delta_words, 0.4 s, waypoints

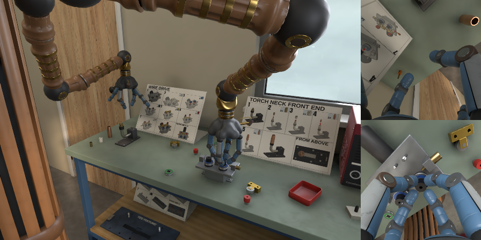R 169 499 874, 0 100 -1, -46 0 -89, 22, tips 0 -21 179, 22 0 180, 0 21 179, -22 0 179. L -324 440 1445, 0 100 0, -44 0 -90, 51, tips 0 35 179, 145 0 158, 0 -35 179, -145 0 158. Base. Camera 606, 0 35 94, 100 1 0

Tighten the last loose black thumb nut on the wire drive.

R down 1 ccw 3 close 19t500505499i494500498m500495498r507500499 L right 0 open 1t500500500i501500500m500500500r499500499 B500500500
